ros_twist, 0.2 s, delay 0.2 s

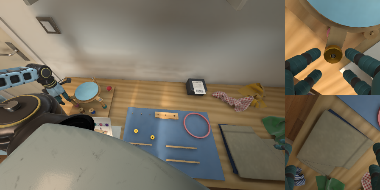R 378 -439 283, 0 0 -100, 50 87 0, 112, tips 19 -66 131, 19 66 131, -19 66 131, -19 -66 131. L 179 615 139, -8 3 -100, -33 -94 0, 33, tips 19 25 131, 19 -25 131, -19 -25 131, -19 24 131. Base. Head 29 57. Camera 112 34 711, 47 26 -84, 48 -88 0

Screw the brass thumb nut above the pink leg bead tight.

right_twist: {linear: {x: 0.000, y: 0.000, z: 0.000}, angular: {x: 0.00, y: 0.00, z: 0.00}}
right_gripper: {position: 0.112}
right_thumb: {thumb_x: 0.000, thumb_y: 0.000, thumb_z: 0.000}
right_index: {index_x: 0.000, index_y: 0.000, index_z: 0.000}
right_middle: {middle_x: 0.000, middle_y: 0.000, middle_z: 0.000}
right_ring: {ring_x: 0.000, ring_y: 0.000, ring_z: 0.000}
left_twist: {linear: {x: -0.004, y: -0.009, z: 0.005}, angular: {x: 0.00, y: 0.00, z: 0.59}}
left_gripper: {position: 0.034}
left_thumb: {thumb_x: 0.000, thumb_y: 0.000, thumb_z: 0.000}
left_index: {index_x: 0.000, index_y: 0.000, index_z: 0.000}
left_middle: {middle_x: 0.000, middle_y: 0.000, middle_z: 0.000}
left_ring: {ring_x: 0.000, ring_y: 0.000, ring_z: 0.000}
cmd_vel: {linear: {x: 0.000, y: 0.000}, angular: {z: 0.00}}
head: {pan: 0.00, tilt: 0.00}
